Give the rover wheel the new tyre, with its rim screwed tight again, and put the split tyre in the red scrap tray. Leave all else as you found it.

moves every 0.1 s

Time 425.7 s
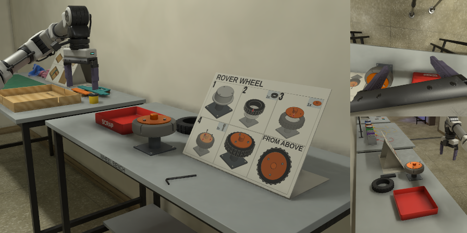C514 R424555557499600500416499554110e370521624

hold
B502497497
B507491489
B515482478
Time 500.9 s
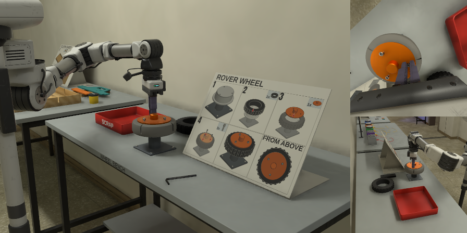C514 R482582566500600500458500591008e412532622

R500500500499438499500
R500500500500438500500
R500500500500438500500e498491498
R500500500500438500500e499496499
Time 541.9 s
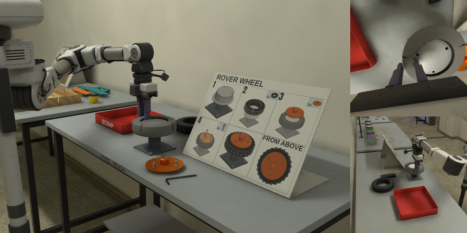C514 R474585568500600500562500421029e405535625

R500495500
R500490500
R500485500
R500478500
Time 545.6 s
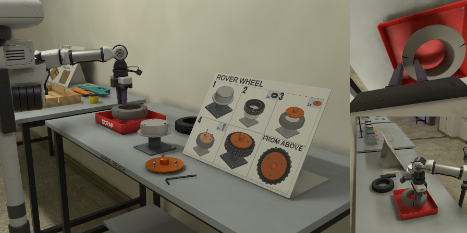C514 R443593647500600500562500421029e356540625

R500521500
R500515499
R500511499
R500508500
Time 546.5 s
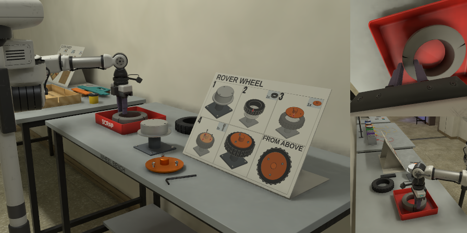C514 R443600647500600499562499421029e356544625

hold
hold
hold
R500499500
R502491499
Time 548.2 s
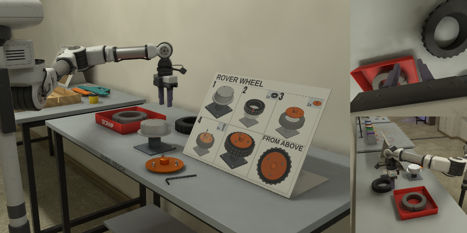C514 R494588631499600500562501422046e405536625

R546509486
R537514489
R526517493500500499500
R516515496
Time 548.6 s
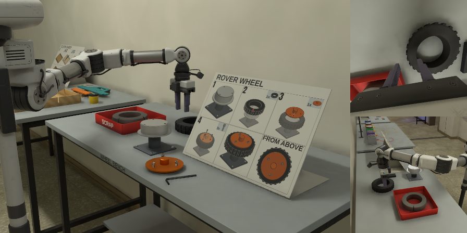C514 R510593626499600500562501421046e421539620

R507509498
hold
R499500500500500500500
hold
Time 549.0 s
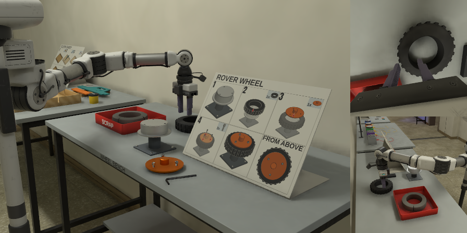C514 R512595625500600500562500421046e422540620

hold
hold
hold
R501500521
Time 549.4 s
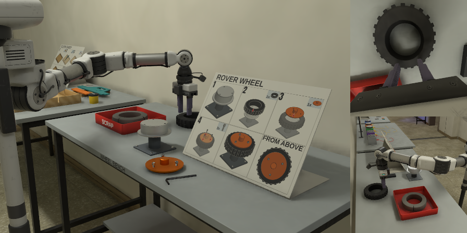C514 R512595625500600500562500421046e422541620

R502501540
R501502544
R501503534
R501506522
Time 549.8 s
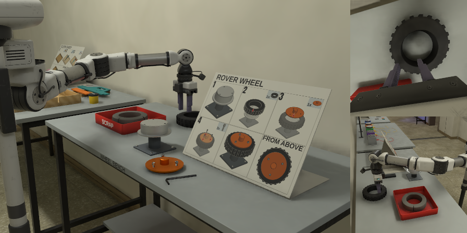C514 R512596640500600500562500422046e426542618

R501511512
R500513505
R500510501
R500506500
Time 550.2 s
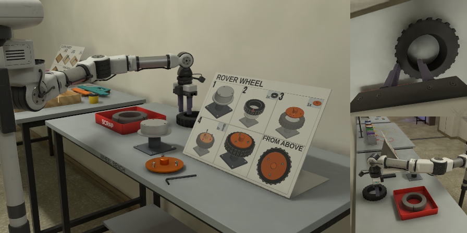C514 R513599644500600500562500421046e427544618

hold
hold
R500497506
R501490512
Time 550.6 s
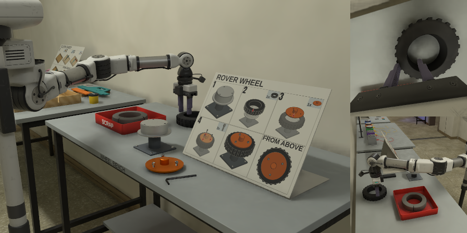C514 R513599645499600501562501421046e427544618

R501494514
R501505509
R501512504
R501511502
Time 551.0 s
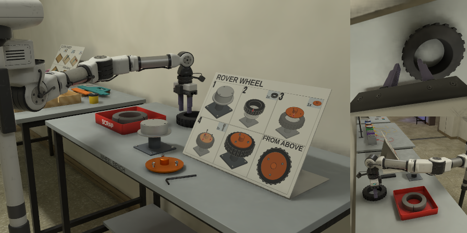C514 R513600649500600500562500421046e429545617

hold
R499502500
hold
hold
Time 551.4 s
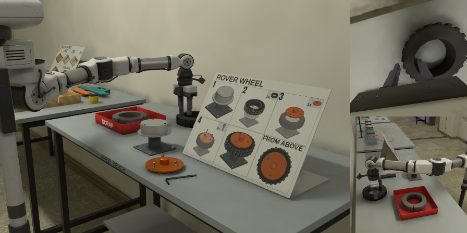C514 R513601649500600500562500421046e429546617

hold
R500499500
hold
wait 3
R500499500
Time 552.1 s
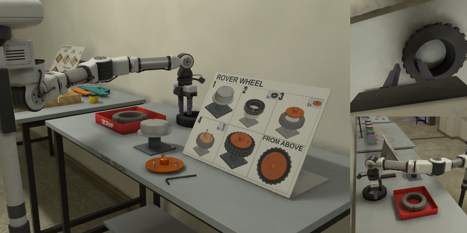C514 R513601649500600500562500421046e429546617

hold
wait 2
R500500500500500500460
R500500500500500500460
R500500500500500500460
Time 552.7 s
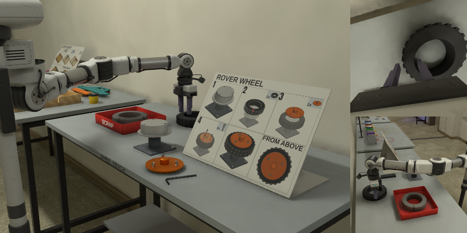C514 R513601649500600500562500421038e429545617

R500500500500500500462
hold
hold
R500497500
R500492500
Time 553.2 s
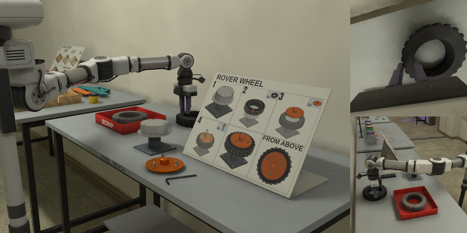C514 R513601649500600500562500421028e429545617

R500484500
R500478500
R500472500
R500467499
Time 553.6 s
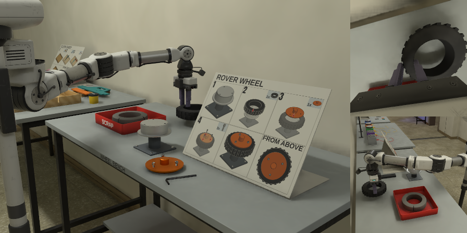C514 R513591649500600500562501421028e430541616

R500472499
R500485500
hold
hold
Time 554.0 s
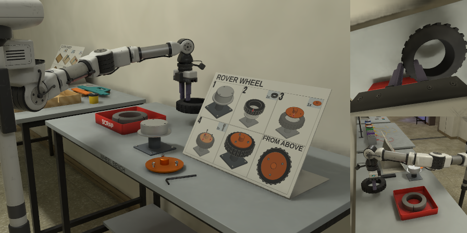C514 R513585649500600500562501421028e431538614

hold
R495495488499499499500
R488491475499498499500
R482486464499497499500
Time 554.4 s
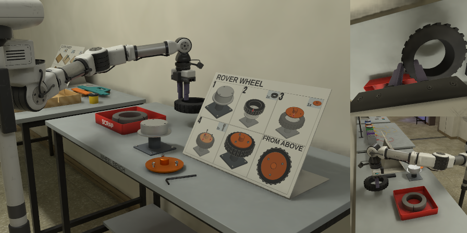C514 R510583643500600501563500423028e425536617

R479485458499497500500e468491513
R478484455499497500500
R477484454499496500500
R477483453499496500500
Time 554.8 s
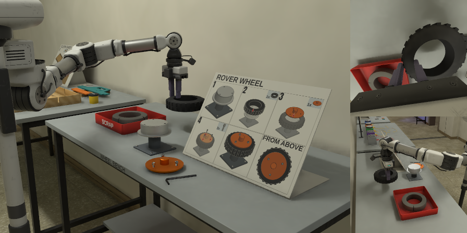C514 R501577624500600501567500426028e412532622

R477484453499497500500
R477485453499497500500
R476487453498496500500
R477491452498496500500
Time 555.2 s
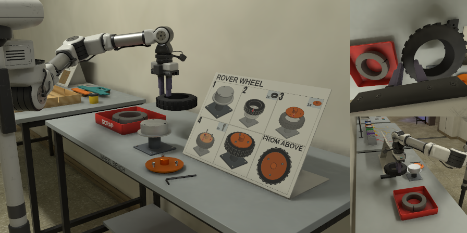C514 R491572605501600500571500430028e404526622

R477495452499496501500
R477497452499496500500
R476499451499496500500e493494499
R476499451499497500500
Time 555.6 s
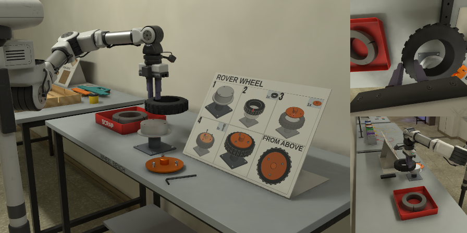C514 R482571587500600501574500433028e400522622

R477499453499497500500
R479499458499497500500e504505501
R483500465e509512503
R488504475e507509502
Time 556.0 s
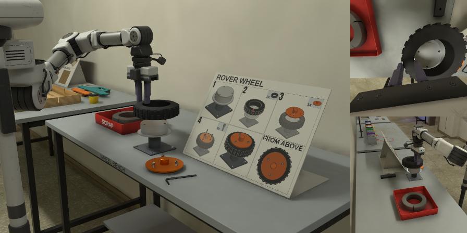C514 R474571570500600501577500436028e401523622

R493507485
R497508492
R499508497
hold
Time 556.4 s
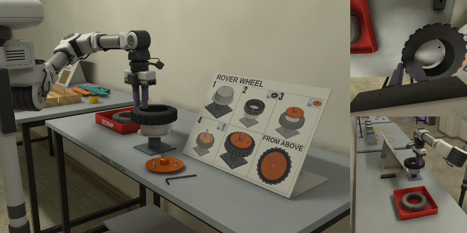C514 R472575566500600500577500436028e402524622

R500501500
hold
hold
R500502501
R500504501
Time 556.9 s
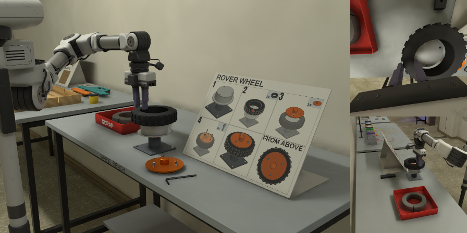C514 R472576566500600500577500436028e402524622

R501507500
R501509500
R500512500
R500517500
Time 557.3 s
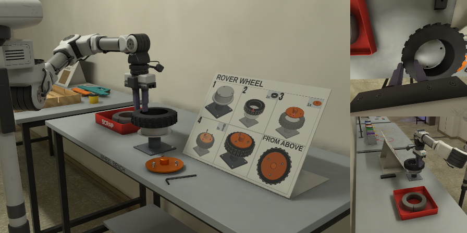C514 R472577566501600500577499436029e402525623

R500521500
R501525500
R501525500
R501527500
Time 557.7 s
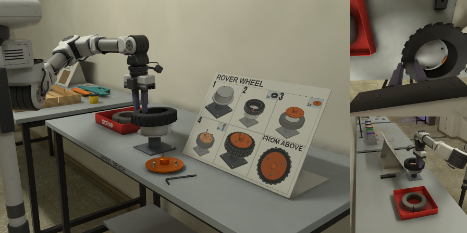C514 R472578566502600499577498436029e401526623

hold
R503502501499500500500
hold
R502502500
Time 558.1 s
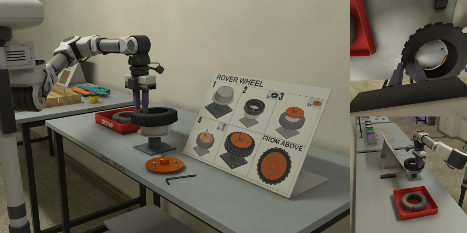C514 R472578567501600499576499435029e401526623

hold
hold
R501500499500500500500
R501498499502500501500
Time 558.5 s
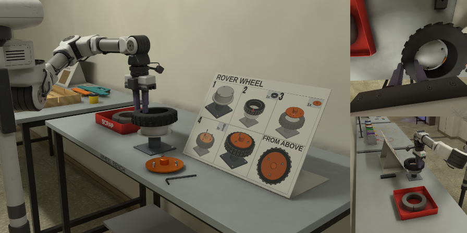C514 R472578567501600499576499435029e401526623

R501498499503499501500
R500498499503499501500
R500498500
R500499500500500500500
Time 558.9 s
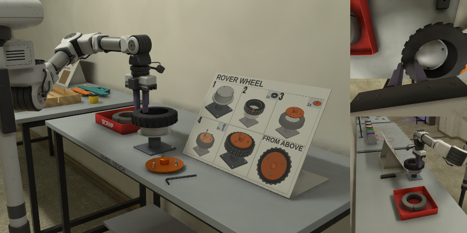C514 R472578566499600503577503436029e403523621

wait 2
R500499500500500500500
R499498500
R499499500500500500500
R499501500
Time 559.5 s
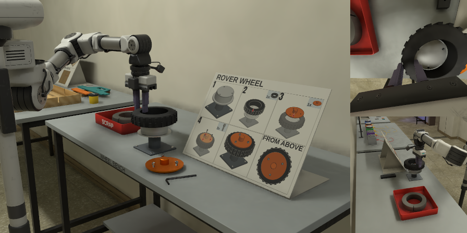C514 R472578566498600504577504436029e403523621

R500502500
R500503500
R500504500
R500505500
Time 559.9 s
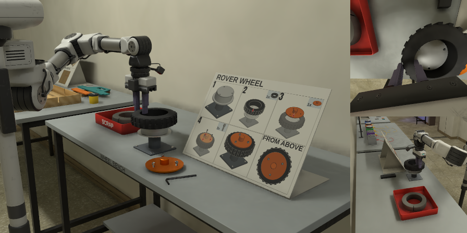C514 R472579567498600504577504436029e403523621

R500506500500500500500
R500506500
R500505500
R500505500
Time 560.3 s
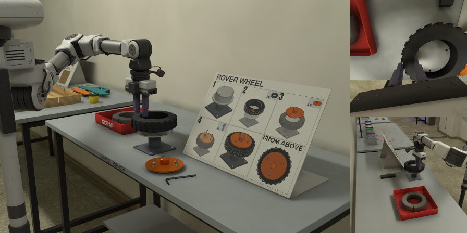C514 R472582566498600504576504436029e404524622

R500505500
R500505500
R500505500
R500506500
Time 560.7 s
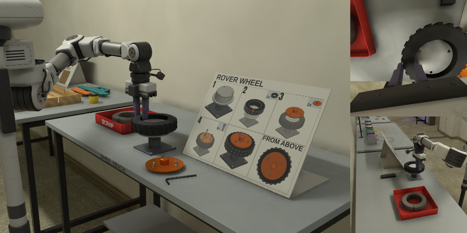C514 R472584566498600504576504436029e404525622

R500506500
R500499500
hold
hold
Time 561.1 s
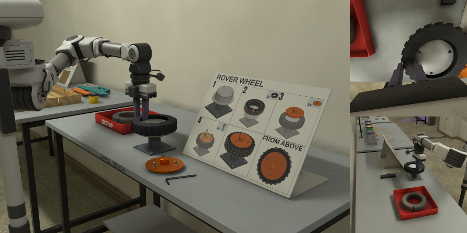C514 R472585566498600504576504436029e404526622

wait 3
R500499500500500500515
R500500500500500500512
hold
hold
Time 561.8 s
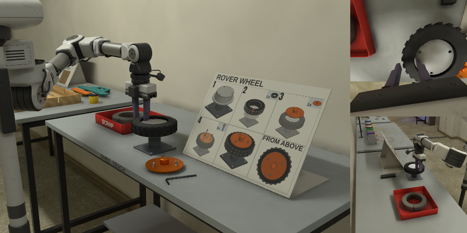C514 R471585567498600504577505436044e404525622

hold
hold
hold
hold
R501489499498500499500
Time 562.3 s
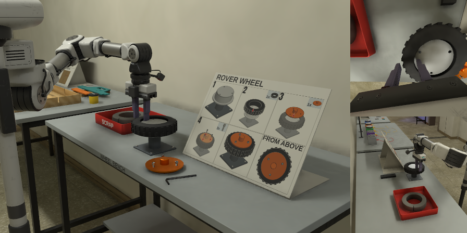C514 R472585566498600504577504436041e404525622

R502480495496500498500
R508481481497502498500
R514490465499503499500
R519496455500504500500e546501485
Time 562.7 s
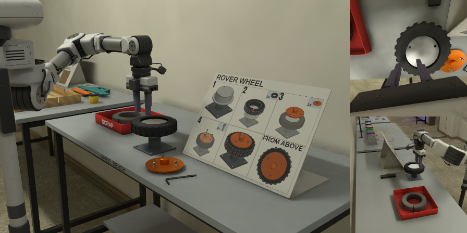C514 R474578561500600500575500434041e409523620

R519499453500505500500e552512484
R520500452500505500500e550507479
R520500451500505500500e546499473
R520500450499505500500
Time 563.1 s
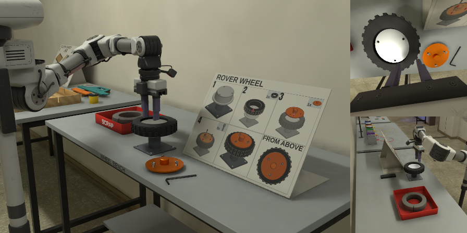C514 R482578542500600501571501430041e430525610

R520500451499506500500
R520501452500505499500
R518505454500505499500
R514520465500505500500
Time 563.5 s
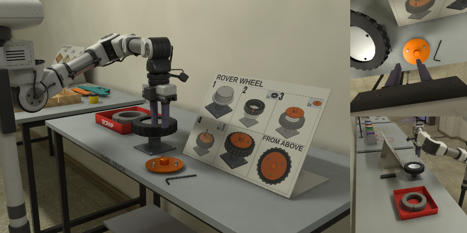C514 R490578521500600501565501424041e446523596

R509535479499504500500
R504541491
R501537498e507520502
R500529500
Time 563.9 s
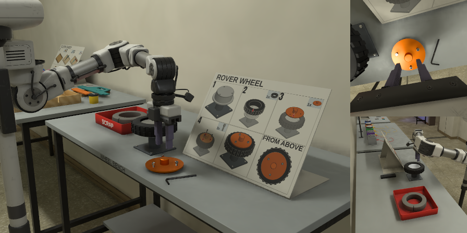C514 R493594513499600500562501421041e452530592

R501522501
R500512500
hold
R500500500
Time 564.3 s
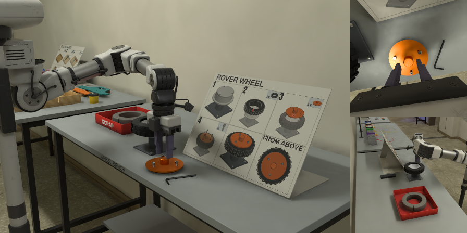C514 R493600513500600500562500422041e453533593

hold
hold
hold
R500507501
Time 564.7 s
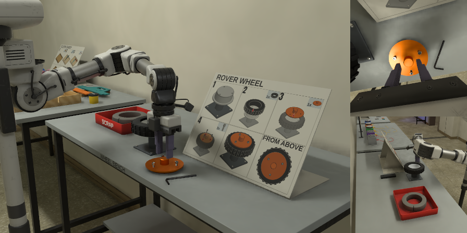C514 R494600513500600500562500422041e452533593

R501514501
R501515501
R500510500
R500505500
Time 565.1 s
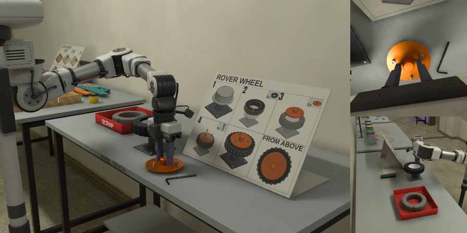C514 R494605513500600500562500421041e453536593

R500502500
hold
hold
R500500500500500500460
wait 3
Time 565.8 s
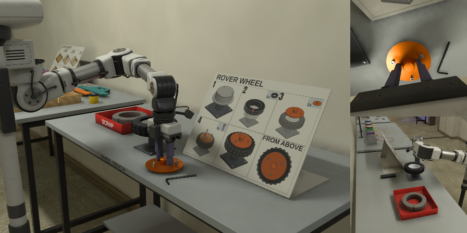C514 R494605513500600500562500421035e453536593

hold
hold
R500499500
R500495500
R500490500
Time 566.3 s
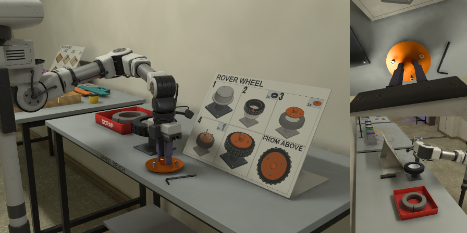C514 R494605513500600500562500421027e453536593

R500485500
R500481500
R500475500
R500473500
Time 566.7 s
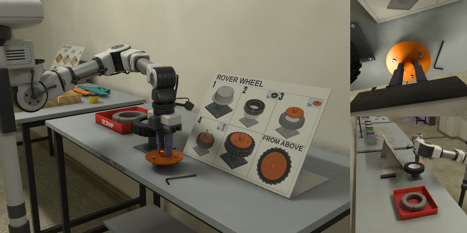C514 R494597513500600500562500421027e452532593

R500481499
hold
R500499500
hold
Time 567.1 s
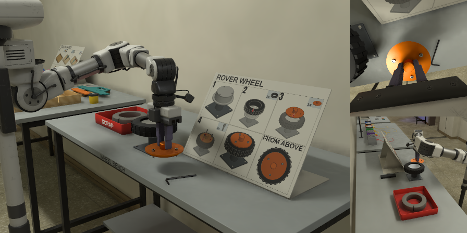C514 R494593513500600500562500421027e451530592

hold
R500497500
R500484500
R500469500
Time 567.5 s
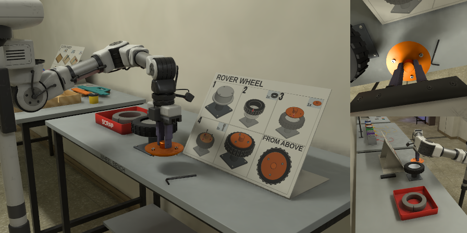C514 R494592513500600500562500421027e451529592

R499455500
R498450503
R495461519e484488511
R491478538
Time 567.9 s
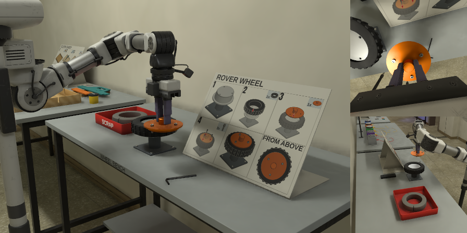C514 R493572516500600500562500421027e447521593

R489492551500500500500
R488497555
R487499555
R487499555501500500500
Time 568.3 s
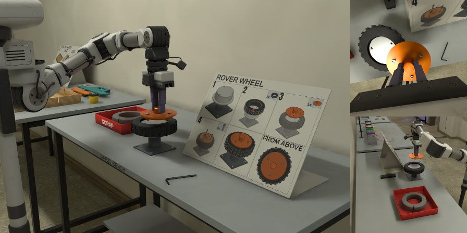C514 R488571538500600500562500421027e432523608

R488501550
R490503542e472511520
R495509526
R498515512
